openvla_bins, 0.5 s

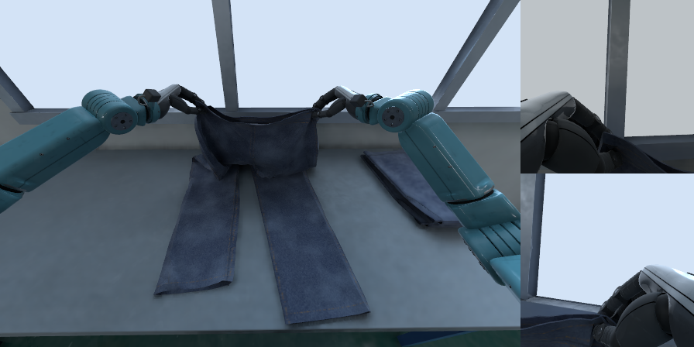R 165 -181 522, -64 22 74, 14 -91 39, 0, tips 15 43 122, 21 57 125, 4 55 124. L -171 -191 517, 72 16 67, 19 89 -42, 0, tips 15 -42 122, 20 -55 125, 4 -54 124. Base. Head 0 40. Camera 464, 0 -77 -64

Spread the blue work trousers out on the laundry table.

129 171 151 118 123 129 0 128 128 128 128 128 128 128 128 128 128 179 155 120 135 128 0 128 128 128 128 128 128 128 128 128 128 128 128 128 128
